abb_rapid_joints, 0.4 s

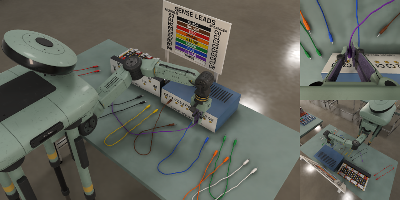R joints -5 107 86 84 -106 -96 -83, 661 -350 88, 0 1 -100, -3 100 1, 10. Torso joints 564. Base. Camera -273 -847 1138, 56 49 -67, 66 -75 0
MoveAbsJ [-4.9,106.6,85.6,84.4,-106.3,-96.5,-82.6], vmax, fine, tool0;
g_MoveTo 10.3;
Set_torso [564.2];
Set_base [0.0,0.0,0.0];

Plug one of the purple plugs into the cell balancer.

MoveAbsJ [-4.2,105.4,86.9,84.2,-104.8,-94.8,-82.2], vmax, fine, tool0;
g_MoveTo 0.0;
